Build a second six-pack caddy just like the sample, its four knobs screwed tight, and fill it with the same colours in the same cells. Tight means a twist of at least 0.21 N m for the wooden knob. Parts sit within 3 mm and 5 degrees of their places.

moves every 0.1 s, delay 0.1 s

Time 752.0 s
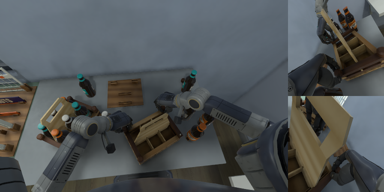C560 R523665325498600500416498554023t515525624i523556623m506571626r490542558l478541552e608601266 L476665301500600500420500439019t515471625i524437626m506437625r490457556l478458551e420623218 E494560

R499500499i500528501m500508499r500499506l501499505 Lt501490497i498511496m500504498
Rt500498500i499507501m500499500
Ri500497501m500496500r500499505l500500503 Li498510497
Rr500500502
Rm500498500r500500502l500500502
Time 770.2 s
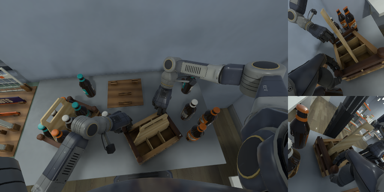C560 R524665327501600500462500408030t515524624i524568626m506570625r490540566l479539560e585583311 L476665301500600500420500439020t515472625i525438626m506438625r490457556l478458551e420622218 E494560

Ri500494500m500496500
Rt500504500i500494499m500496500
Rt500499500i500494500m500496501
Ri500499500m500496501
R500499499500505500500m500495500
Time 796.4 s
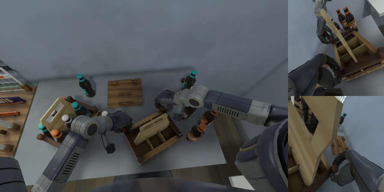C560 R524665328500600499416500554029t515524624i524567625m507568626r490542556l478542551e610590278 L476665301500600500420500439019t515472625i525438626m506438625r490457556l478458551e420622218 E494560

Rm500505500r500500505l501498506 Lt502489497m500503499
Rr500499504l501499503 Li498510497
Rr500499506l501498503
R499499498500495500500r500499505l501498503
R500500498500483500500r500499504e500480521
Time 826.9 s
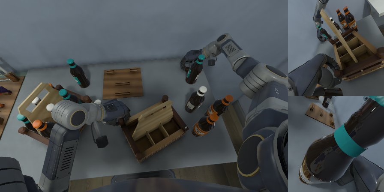C560 R564660389500600500409500541023t515526624i524565625m506564626r490540566l478539559e586585309 L476638301500600500420500439020t515473625i524438626m506437625r490457556l478458551e432628226 E494560

Rt500501500i499500500m500499499
Rt500507499i499500500m500496499r500500499
Rt501509499r500500497l501501497
Rt500506499i500498499
Rt500506499i500497499m500496499r500500497
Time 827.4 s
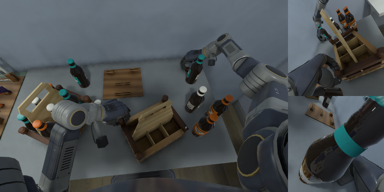C560 R564660389500600500409500541022t515526624i524564626m507563625r490540565l479539558e586585309 L476638301500600500420500439020t515473625i524438626m506437625r490457556l478458551e432628226 E494560

R499498498t500507498i500496499m499495498r500500497l500500498
R499497498t500508498i499496499m499494498l500500498
R500495498t500509498r500500497l500500498e499494502 L500499499e498495499
R500492499r500501497l501501498e498491502 Le496491497
R499490499i500496499l500501498e498490502 Le494489495
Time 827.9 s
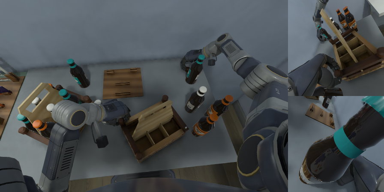C560 R564660389500600500409500541021t516527624i523563625m506562625r490540560l479540554e587584309 L476638301500600500420500439020t514473625i524438626m506437625r490457556l478458551e431628226 E494560

R499489498r500501498l500501498e498490501 L499500498e494487495
R500486498t500510498r500501498e498488501 Le492484494
R500485498l500501498e498486501 Le492482494
R499483498i499496499r500501499e498484501 Lt503486496m500504498e492480494
R499482499e498482501 Le491478494
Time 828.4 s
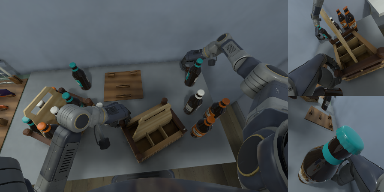C560 R565660389500600500409500541021t515527624i524563625m506562625r490542557l478541551e587583309 L476645301500600500420500439020t514472625i524438626m506437625r490457556l478458551e426625222 E494560

R499480499m500494498r499501499e498481501 Le492477494
R499479498e498481501 Le493477495
R499478498t500511498i499495499e499480501 Lt503487497e494477496
R499478498e499480501 Le495477497
R499477499t500511497r500501500e499479501 Le495477497
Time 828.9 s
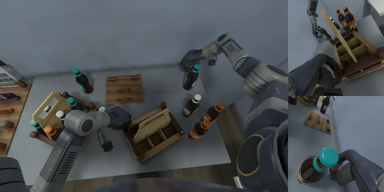C560 R564660389500600500409500541021t515527624i524563625m506562625r490542556l478542551e587583309 L476656301500600500420500439020t515472625i524438626m506437625r490457556l478458551e422622219 E494560

R500477498e500479501 Le496478498
R500476498e500480500 Le497479498
R499478498e499480501 Lm500503499e498479499
R499479499e498480501 Le498479499
R499479499e498481501 Le499480500
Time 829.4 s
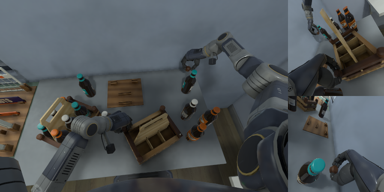C560 R564658389500600500409500541021t515527624i523563625m506562625r490543556l478542551e588583309 L476666300500600500420500440020t515472625i524438626m506437625r490457556l478458551e420622218 E494560

R499480498e498481501 Le500480500
R499481498e497480501 L500499499e500480501
R500482498e496481502 Le500480502
R499483498e495481502 Le500480502
R499485499e495483502 Le501482502
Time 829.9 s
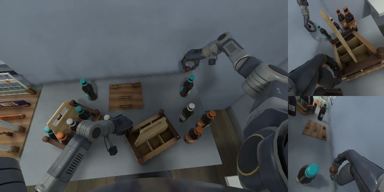C560 R565659389500600500409500541021t515527624i523563625m506562625r490543556l478542551e588584309 L476677300500600500420500439020t515472625i524438626m506437625r490457556l478458551e419622218 E494560

R499486499e496486502 Le501487501
R500488498e498490501 Le501491501
R500490498e499492501 L500498499e501493501
R500493498e499493501 Le501495501
R500495499e498496501
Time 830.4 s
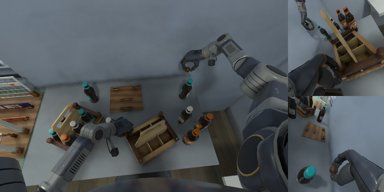C560 R564660389500600500409500541021t515527624i523563625m506562625r490543556l478542551e587584309 L476684301500600500420500439020t515472625i524438626m506437625r490457556l478458551e419622218 E494560

Re498498501
hold
hold
R497494488500497500500
R494490478500493500500
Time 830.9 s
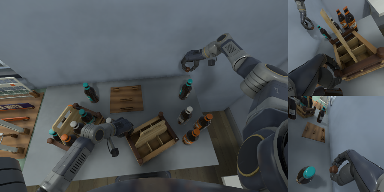C560 R564660389500600500409500540021t515527624i523563625m506562625r490543556l478542551e589584308 L476685300500600500420500439020t515472625i524438626m506437625r490457556l478458551e420622218 E494560

R493489474500492500500
R492488474500492500500
R491488474500491501500
R490489473500491501500
R490489472500491500500e514495488
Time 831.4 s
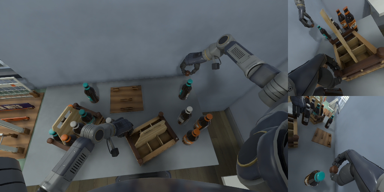C560 R561655377500600500404500527021t515527624i523563625m506562625r490543556l478542551e599584300 L476685301500600500420500439020t515472625i524438626m506437625r490457556l478458551e419622218 E494560

R491488472500490500500e513493489
R493490470500489500500e512496488
R493493467499488500500e511499487
R495494466499486501500e510499487
R497497464499484501500t499511497e509500487
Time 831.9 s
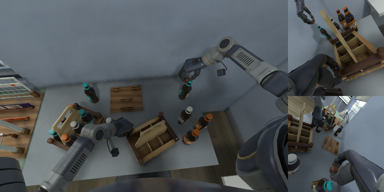C560 R556650359500600501400500505021t515527624i523563625m506562625r490543556l478542551e608582290 L476685301500600500420500440020t515472625i524438626m506437625r490457556l478458551e420622218 E494560

R498499463500484500500e508500487
R498500462500483500500e508500487
R498499461500482500500e507500487 Lt502487496
R499499461499482500500e507499488
R500500461499482500500e507498488
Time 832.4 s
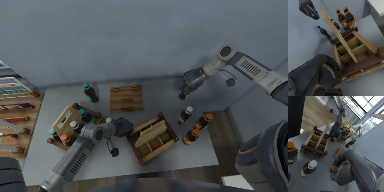C560 R555649339500600501404500473020t514527624i523563625m506562625r490543556l478542551e613582282 L476685301500600500420500439020t515472625i524438626m506437625r490457556l478458551e420623218 E494560

R500501460499482500500e506499488
R497502461500482500500e505499490
R495503463499482500500e503499493
R493504465499482500500e501500498
R491505467499482500500e500500501
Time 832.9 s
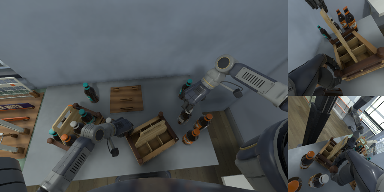C560 R554651321500600500417500444020t514527624i523563625m506562625r490543556l478542551e615581277 L476685301500600500420500439020t515473624i524438626m506437625r490457556l478458551e419622219 E494560

R490506470499483500500
R490506471499483500500
R492506471499483500500
R492505473500484500500
R492507476500485500500t501511497m500493497
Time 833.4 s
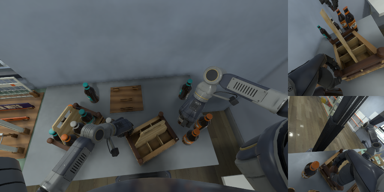C560 R549654304500600499440499420020t514527624i523563625m506562625r490543556l478542551e615582278 L476685301500600500420500439020t515473624i524438626m506437625r490457556l478458551e420622218 E494560

R492510478499486500500e494502510
R493514483499488500500
R493518489500491500500
R493522493500494500500
R494524496500495500500
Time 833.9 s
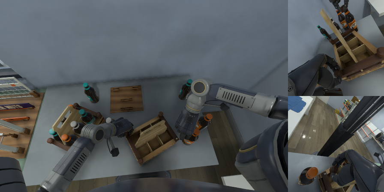C560 R545661295500600498461499408020t514527624i523563625m506562625r490543556l478542551e611585282 L476685301500600500420500439020t515473624i524438626m506437625r490457556l478458551e420622219 E494560

R495525499500496500500
R495525501500497500500
R498525500
R500523499e493508503
R500513498
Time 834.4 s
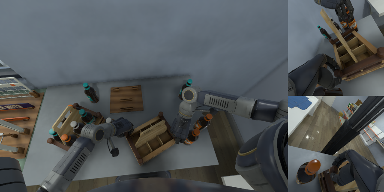C560 R543675294500600498467498406020t514527624i523563625m506562625r490543556l478542551e605593285 L476685301500600500420500439020t515472624i524438626m506437625r490457556l478458551e420622219 E494560

R500504498
hold
Rt502511498
hold
R499501500
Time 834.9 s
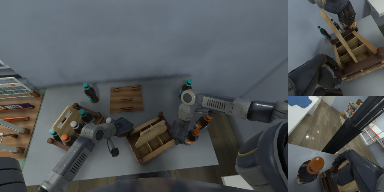C560 R543679294500600498467498406020t515527624i523563625m506562625r490543556l478542551e604593285 L476685301500600500420500439020t515472624i524438626m506437625r490457556l478458551e420622219 E494560

R499502500
R499503500
R499502499
R499502499
R500502499
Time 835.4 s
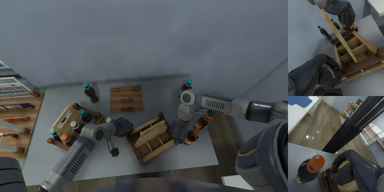C560 R543680294500600498467498406020t516527624i523563625m506562625r490543556l478542551e604594286 L476685301500600500420500439020t515472624i524438626m506437625r490457556l478458551e420622219 E494560

R501503499
hold
R500502499
R500502499
R499502499t499511497
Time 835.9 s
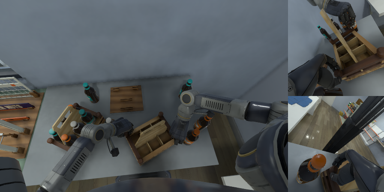C560 R543682295500600498467498406020t516527624i523563625m506562625r490543556l478542551e603595286 L476685301500600500420500439020t515472624i524438626m506437625r490457556l478458551e420622219 E494560

hold
R499502499
R500500499 L500500499
R500499499
hold
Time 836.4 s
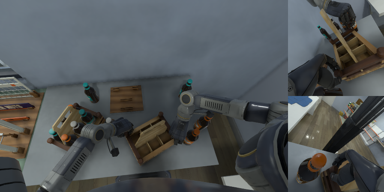C560 R543682295500600498467498406020t514527624i523562625m506561625r490543556l478542551e603595286 L476685301501600500420500439020t515473624i524438626m506438625r490457556l478458551e420622219 E494560

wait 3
Rt501507499i500497499m500497499
R500501499
hold
R500502499t501508498l500500501
Rt501509498m500496499
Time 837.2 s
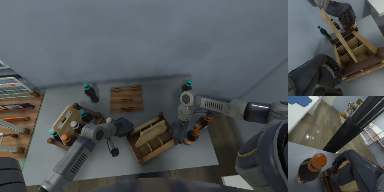C560 R543682295500600498467498406020t515527624i524562625m506561625r490543556l478542551e603595286 L476685301501600500420500439020t515472624i524438626m506438625r490457556l478458551e420622219 E494560

R500499499t501510498i499496499
Rt501508498i500497499
Rl501500500 Lt501488497m500504498
hold
Ri499496499
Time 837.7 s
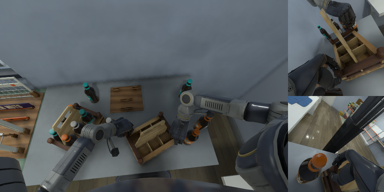C560 R543682295500600498467498406020t515527624i524563625m506562625r490543556l478542551e603595286 L476685301500600500420500439020t515472624i524438626m506438625r490457556l478458551e420622219 E494560

hold
hold
R500500499t501510498i499495499m499495498
R500501499
hold
R499501499t501511497i499494498
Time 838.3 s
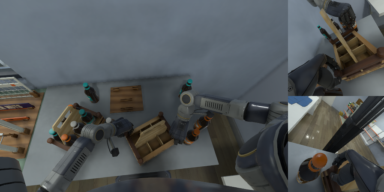C560 R543683295500600498467498406019t515528624i524563625m506561625r490543556l478542551e603595286 L476685301500600500420500439020t514472624i524438626m506438625r490457556l478458551e420622219 E494560

Rt501512497m500495498
Rt501514497i499493498m500494498
R500501499t501515496
hold
hold
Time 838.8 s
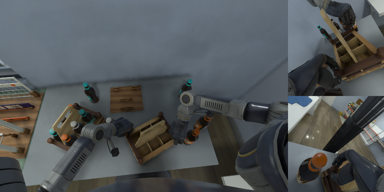C560 R543683295500600498467498406019t515528624i524563625m506561625r490543556l478542551e603596286 L476685301500600500420500439020t514472624i524438626m506438625r490457556l478458551e420623219 E494560

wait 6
R500501499501500500500
R500501498502500500500
R500500498502502500500
R499501499501508500500
R499501499501512500500
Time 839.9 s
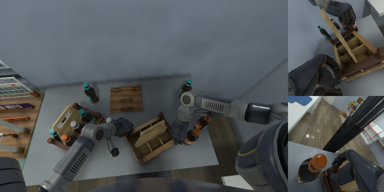C560 R543683295500600500466500406019t515528624i524563625m506561625r490543556l478542551e604595285 L476685301501600500420500439020t514472624i524438626m506438625r490457556l478458551e420622219 E494560

R500500499501514500500
R500501499500514500500t501514496i498492497
R499501499500514500500 Lt503488497m500503499
R499501499500514500500
R499500499500513500500
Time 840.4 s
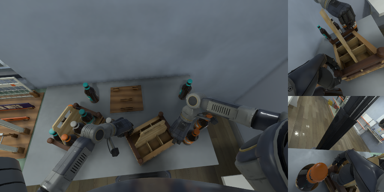C560 R543683295500600500443500418019t515528624i524563625m506561625r490543556l478542551e607597277 L476685301500600500420500439020t514472624i524438626m506438625r490457556l478458551e420623219 E494560

R500500499500513500500
R500501499500514500500
R500501499500514500500
R499501499501514500500
R499501499501514500500
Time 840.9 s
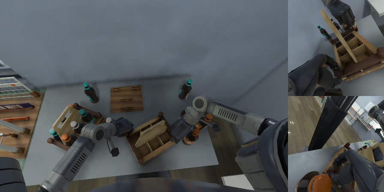C560 R543683295500600500423500437019t515528624i524562625m506561625r490543556l478542551e610598266 L476685301500600500420500439020t515472624i524438626m506438625r490457556l478458551e420623219 E494560

R500500499500514500500
R500500499500513500500
R500501499500513500500
R500501499500514500500
R500501499500514500500
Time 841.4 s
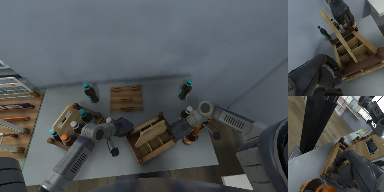C560 R543683295500600500409500459019t515528624i524562625m506561625r490543556l478542551e611599257 L476685301500600500420500439020t515472624i524438626m506438625r490457556l478458551e420623219 E494560

R500500500500514499500
R500500499500514499500
R500501499501511500500
hold
R499501499500501500500
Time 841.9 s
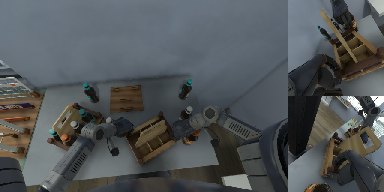C560 R543683295501600500402501480019t515528624i524563625m506561625r490543556l478542551e611599250 L476685301500600500420500439020t515473624i524438626m506438625r490457556l478458551e420623219 E494560

hold
hold
Rt502517496i499492498m500493497
Rt502517495i499491498
R500500499
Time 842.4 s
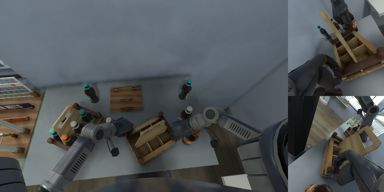C560 R543683295501600500402501481019t515528624i524562625m506561625r490543556l478542551e611599250 L476685301500600500420500439020t515473624i524438626m506438625r490457556l478458551e420623219 E494560

R499499498
R499499499
R499498500
R500498500t502514496i498492497m500494497
Rt501511497i498493498m500495498
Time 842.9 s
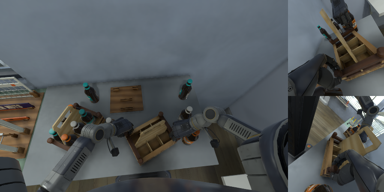C560 R543682295501600500402501481018t515528624i524563625m506561625r490543556l478542551e611599250 L476685301500600500420500439020t515473624i524438626m506438625r490457556l478458551e420623219 E494560

R500501499
hold
R499501499
R499501499
R500501499
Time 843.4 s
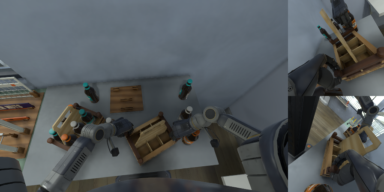C560 R543683295501600500402501481019t515528624i524562625m506561625r490543556l478542551e611599250 L476685301500600500420500439020t515473624i524438626m506438625r490457556l478458551e420623219 E494560

Rt502514497
Rt502516495i499492497m500494497
R501500498t502518495i498491497m500493497
R502499498
hold
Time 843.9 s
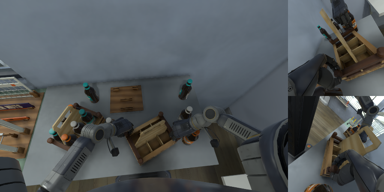C560 R543683295501600500402501481018t515528624i524563625m506560625r490543556l478542551e611599250 L476685301500600500420500439020t515473624i524438626m506438625r490457556l478458551e420623219 E494560

R500498498
hold
R499500498 Lt501488497
R499501498
hold
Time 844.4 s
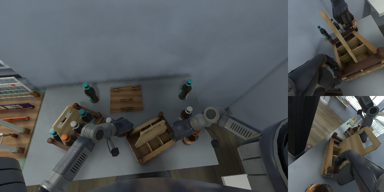C560 R543682295501600500402501481018t515528624i523563625m506560625r490543556l478542551e611598250 L476685301500600500420500439020t515473624i524438626m506438625r490457556l478458551e420623219 E494560

R500501499
R500502499
hold
hold
R499500500
R498500499
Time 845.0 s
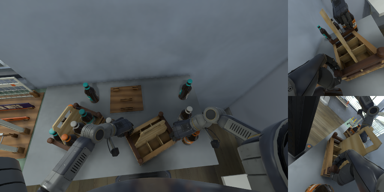C560 R543683295500600500402500481018t515528624i523563625m506560625r490543556l478542551e611599250 L476685301500600500420500439020t514472624i524438626m506438625r490457556l478458551e420623219 E494560

R499500498
R498498499
R497498500t500514496i499492497m500495498
R498500500t500511498i499493498m500496499
R500501499
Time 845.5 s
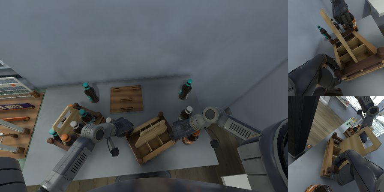C560 R542682295501600500402501481019t515528624i523563625m506561625r490543556l478542551e611599250 L476685301500600500420500439020t514472624i524438626m506438625r490457556l478458551e420623219 E494560

R500501498t501512497
R500501498m500495498
R500501499
R499502499
hold
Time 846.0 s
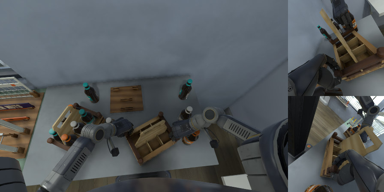C560 R542683295501600500402501481019t515528624i523563625m506561625r490543556l478542551e611599250 L476685301500600500420500439020t514472624i524438626m506438625r490457556l478458551e420623219 E494560

R500501499
hold
R500501499
hold
R500501498
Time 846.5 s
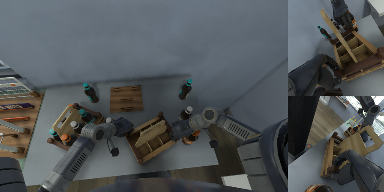C560 R542684295501600500402501481019t515528624i523563625m506561625r490543556l478542551e611599250 L476685301500600500420500439020t514472624i524438626m506438625r490457556l478458551e420623219 E494560

R500501498
R500501499
R500502499501500501500
hold
R500501498
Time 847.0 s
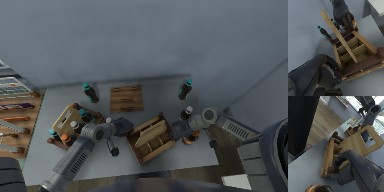C560 R542685295500600500402500481019t514528624i523563625m506561625r490543556l478542551e610600249 L476685301501600500420500439020t514472624i524438626m506438625r490457556l478458551e420623219 E494560

hold
R500502499500501500500
Rt502515496i499492497m500494497
Rt503516495i499491497m500493497
R500501499t503517495
hold
R500501499500500501500
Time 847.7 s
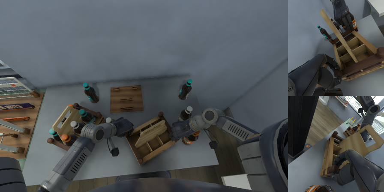C560 R542685295499600500402499482018t514528624i524562625m506561625r490543556l478542551e610600249 L476685301500600500420500439020t514472624i524438626m506438625r490457556l478458551e420623219 E494560

R500500499500500500500
hold
hold
hold
hold
R500499499500507500500
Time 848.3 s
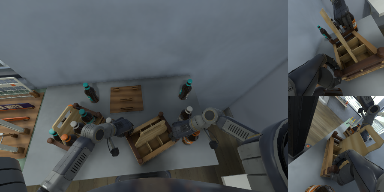C560 R542685295499600500402499482018t514528624i524562625m506561625r490543556l478542551e610600249 L476685301500600500420500439020t514472624i524438626m506438625r490457556l478458551e420623219 E494560

R500499499500514500500e503495490
R500500499501516500500e507490493
R499499499501516500500e508488497 Lt503488497m500504498
R499499499500516500500e507488498
R499500499500516500500e507489499
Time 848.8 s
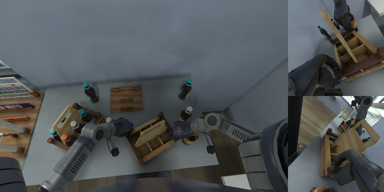C560 R542685295500600501400499504019t514528624i524562625m506561625r490543556l478542551e612596246 L476685301500600500420500439020t514472624i524438626m506438625r490457556l478458551e420623219 E494560

R499500498500516500500e507489500
R500500498500516500500e506490500
R499500498500516500500e501497491
R499500499500515500500e492508473
R499500499500512500500e487513469
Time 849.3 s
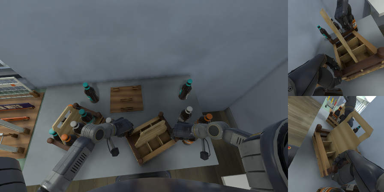C560 R542685295500600500407500537018t514528624i524562625m506561625r490543556l478542551e614593241 L476685301500600500420500439020t515473624i524438626m506438625r490457556l478458551e420622219 E494560

R499499500500507500500t504517495
Rt504514496i499492497m500494497
R499500500t504513497i499493498m500495498
hold
hold
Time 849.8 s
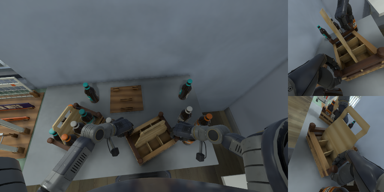C560 R542685295500600500411499545019t515528624i524562625m506560625r490543556l478542551e612595236 L476685301500600500420500439020t515473624i524438626m506438625r490457556l478458551e420623219 E494560

Rt502511498i499495499m500496499
Rt501504499i500498499m500499499
Rt500499500i500501500m500501500
Rt500498500i500502500m500502500
Rt500497500i500504500m500503500
Rt500496500i500505500m500505500
Rt500493500i500508500m500510500r500498503l501498502
Rt500496500m500509500r500499503l500499503
